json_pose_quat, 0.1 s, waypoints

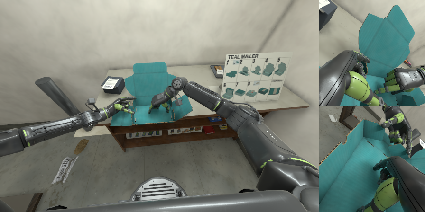R 506 -26 834, 1 1 -100, 1 100 1, 68, tips 16 -11 122, 15 101 125, 6 43 75, -10 41 66, -22 39 60. L 513 113 898, 0 -99 -17, -100 -1 9, 72, tips 15 12 123, 16 -106 124, 6 -44 74, -10 -40 67, -21 -39 60. Base. Head -4 49. Camera 99 -4 1351, 66 -5 -75, -7 -100 0
{"right": {"position": [0.506, -0.026, 0.834], "rotation": [0.004, 0.005, 1.000, 0.005], "gripper": 0.068, "thumb": [0.016, -0.011, 0.122], "index": [0.015, 0.101, 0.125], "middle": [0.006, 0.043, 0.075], "ring": [-0.010, 0.041, 0.066], "little": [-0.022, 0.039, 0.060]}, "left": {"position": [0.513, 0.113, 0.898], "rotation": [0.478, 0.565, -0.516, 0.432], "gripper": 0.072, "thumb": [0.015, 0.012, 0.123], "index": [0.016, -0.106, 0.124], "middle": [0.006, -0.044, 0.074], "ring": [-0.010, -0.040, 0.067], "little": [-0.021, -0.039, 0.060]}, "base": [0.000, 0.000, 0.000], "head": [-0.069, 0.850]}

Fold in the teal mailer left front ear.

{"right": {"position": [0.505, -0.028, 0.825], "rotation": [0.001, 0.008, 1.000, 0.001], "gripper": 0.053, "thumb": [0.018, -0.007, 0.123], "index": [0.016, 0.091, 0.127], "ring": [-0.010, 0.040, 0.066], "little": [-0.021, 0.039, 0.060]}, "left": {"position": [0.501, 0.113, 0.895], "rotation": [0.482, 0.568, -0.512, 0.427], "gripper": 0.071, "index": [0.015, -0.105, 0.124], "ring": [-0.010, -0.040, 0.068]}, "head": [-0.078, 0.848]}
